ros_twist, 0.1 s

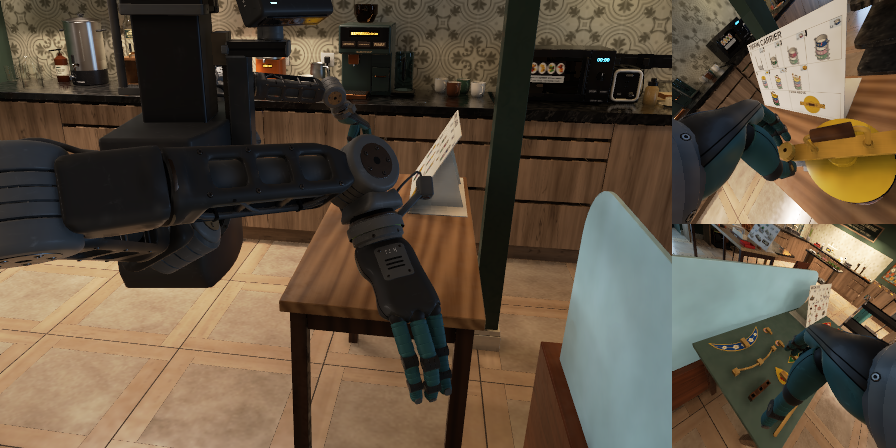R 362 -445 1054, 13 5 -99, 26 -96 -1, 96, tips 15 -12 123, 21 106 124, 4 106 125, -13 107 122. L 348 748 979, -1 0 -100, -72 -69 1, 33, tips 15 -23 124, 24 -70 126, 6 -71 125, -10 -42 62. Base. Camera 262 -990 1438, 1 93 -38, 100 -1 0

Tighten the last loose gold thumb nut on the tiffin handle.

right_twist: {linear: {x: 0.000, y: 0.000, z: 0.000}, angular: {x: 0.00, y: 0.00, z: 0.00}}
right_gripper: {position: 0.096}
right_thumb: {thumb_x: 0.000, thumb_y: 0.000, thumb_z: 0.000}
right_index: {index_x: 0.000, index_y: 0.000, index_z: 0.000}
right_middle: {middle_x: 0.000, middle_y: 0.000, middle_z: 0.000}
right_ring: {ring_x: 0.000, ring_y: 0.000, ring_z: 0.000}
left_twist: {linear: {x: 0.008, y: -0.001, z: -0.001}, angular: {x: -0.01, y: 0.01, z: 1.76}}
left_gripper: {position: 0.033}
left_thumb: {thumb_x: 0.000, thumb_y: 0.005, thumb_z: 0.010}
left_index: {index_x: 0.000, index_y: 0.000, index_z: 0.000}
left_middle: {middle_x: 0.000, middle_y: 0.000, middle_z: 0.000}
left_ring: {ring_x: 0.000, ring_y: 0.000, ring_z: 0.000}
cmd_vel: {linear: {x: 0.000, y: 0.000}, angular: {z: 0.00}}
